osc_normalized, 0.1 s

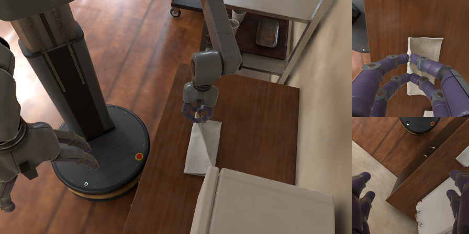R 560 -139 444, 0 0 -100, 0 100 0, 151, tips 22 -87 176, 22 87 176, -22 87 176, -22 -87 176. L 437 332 122, 0 0 -100, 67 75 1, 0, tips 23 7 177, 22 -11 176, -22 -7 176, -22 6 176. Camera 856 -35 1024, -43 28 -86, 51 86 3

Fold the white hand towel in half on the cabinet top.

[0.000, 0.000, 0.000, 0.000, 0.000, 0.000, -1.00, 0.000, 0.000, 0.000, 0.000, 0.000, 0.000, 0.000, 0.000, 0.000, 0.000, 0.000, 0.000, -0.068, -0.048, -0.018, 0.000, 0.001, -0.122, 1.00, 0.000, 0.000, 0.000, 0.000, 0.000, 0.000, 0.000, 0.000, 0.000, 0.000, 0.000, 0.000]
